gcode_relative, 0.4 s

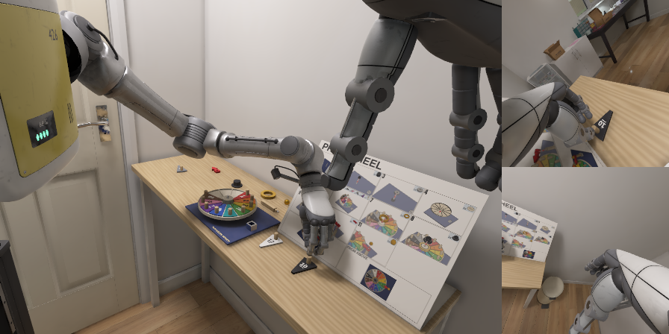R 514 -334 438, 0 0 -100, 100 0 0, 104, tips 9 -10 133, 25 112 135, 7 113 135, -11 113 131. L 631 74 55, 0 -8 -100, -7 99 -8, 16, tips 16 -34 134, 25 -67 135, 7 -67 135, -11 -44 71. Base. Camera 359 -524 519, 17 91 -38, 99 -16 5

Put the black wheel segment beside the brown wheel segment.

T2 G91 G1 X0.0 Y0.2 Z-26.4 A0.0 B0.0 C0.0 S7.2
T2 M100 (thumb) 1.0 -4.3 0.0
T2 M100 (index) 0.0 5.0 0.0
T2 M100 (middle) 0.0 5.0 0.0
